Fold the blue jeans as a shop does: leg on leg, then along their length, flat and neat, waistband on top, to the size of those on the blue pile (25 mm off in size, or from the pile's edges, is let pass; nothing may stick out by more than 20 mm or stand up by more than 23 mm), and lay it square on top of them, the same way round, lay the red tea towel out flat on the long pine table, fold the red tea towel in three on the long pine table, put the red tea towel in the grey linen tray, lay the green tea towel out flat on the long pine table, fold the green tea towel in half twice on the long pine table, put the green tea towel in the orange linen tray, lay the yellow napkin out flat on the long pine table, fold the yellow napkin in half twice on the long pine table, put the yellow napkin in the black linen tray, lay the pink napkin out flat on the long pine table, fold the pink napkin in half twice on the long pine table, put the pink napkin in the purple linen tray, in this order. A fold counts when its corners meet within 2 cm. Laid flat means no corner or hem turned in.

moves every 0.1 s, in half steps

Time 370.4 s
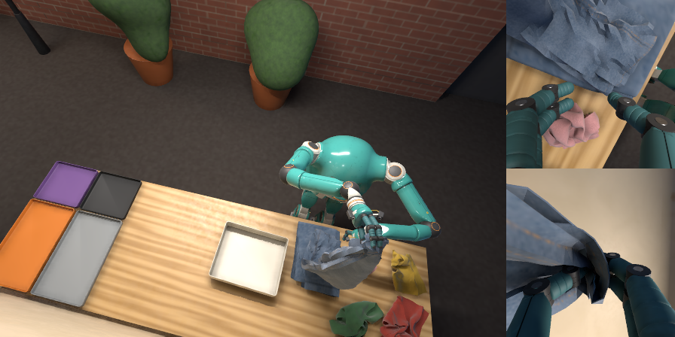C561 R609713303505467406508406533001t500491644i512509648m488510649e559775397 L652874342474596494484502599042t500530645i512471647m488471647e742824351

L537480473497482523500
L534488477498486519500
L525496484499490513500
L516500490498494509500
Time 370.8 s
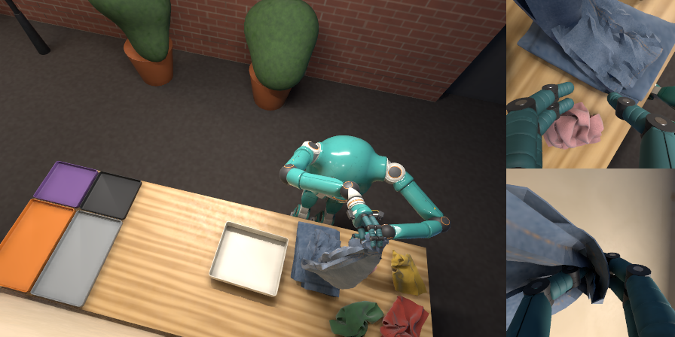C561 R610713303505467406508406533001t500491644i512509648m488510649e559775397 L659871337462592489473500596042t500530645i512471647m488471647e755824358

L509500494499496504500
hold
hold
L500502502500500500500
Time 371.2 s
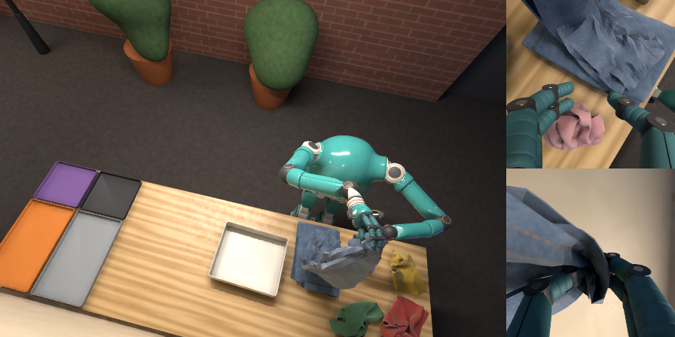C561 R609713303505467406508406533001t500491644i512509648m488510649e559775397 L660871336460591488471500596042t500530645i512471647m488471647e756824359

hold
L500500500
hold
hold
hold
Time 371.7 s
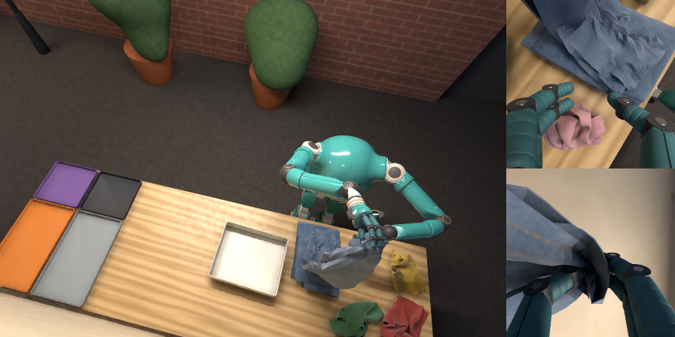C561 R609713303505467406508406533001t500491644i512509648m488510649e559775397 L660871336460591488471500596042t500530645i512471647m488471647e756824359

hold
hold
R499500496 L510492500499498504500t500502500i500499500m500499500
R496502493502500500500 L520482497498496509500t500509500i500491500m500492500
